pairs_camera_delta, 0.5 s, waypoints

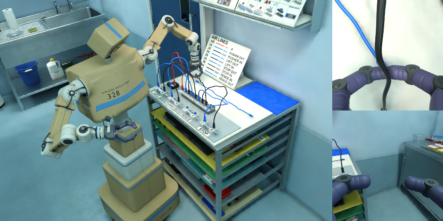R -134 93 1350, 100 -5 5, 7 57 -82, 40, tips 0 -29 131, 0 28 131. L 222 -242 2185, 11 86 51, -99 11 2, 0, tips 0 7 130, 0 -3 130. Base. Camera 1157, -10 -81 -58

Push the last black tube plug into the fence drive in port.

R: position x=+0 y=+0 z=+0 index index_x=+0 index_y=+0 index_z=+0 | L: position x=-1 y=+17 z=+20 rotation rx=+0.1 ry=+0.1 rz=-0.1 thumb thumb_x=+0 thumb_y=-5 thumb_z=-4 index index_x=+0 index_y=+10 index_z=-8 | base forward=+0 left=+0 turn_left=+0.0
